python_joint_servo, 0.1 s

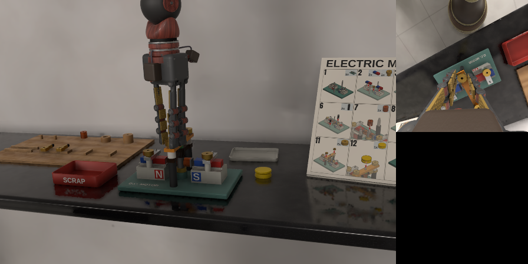R joints 53 23 35 85 0 36 167, 387 -468 131, 0 0 -100, 65 76 0, 31. Torso joints 397. Camera -516 -565 376, 97 4 -26, 3 -100 -5
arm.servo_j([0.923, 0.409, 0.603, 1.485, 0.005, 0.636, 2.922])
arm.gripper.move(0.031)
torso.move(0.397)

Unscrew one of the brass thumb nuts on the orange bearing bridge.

arm.servo_j([0.922, 0.410, 0.602, 1.483, 0.005, 0.639, 2.828])
arm.gripper.move(0.020)
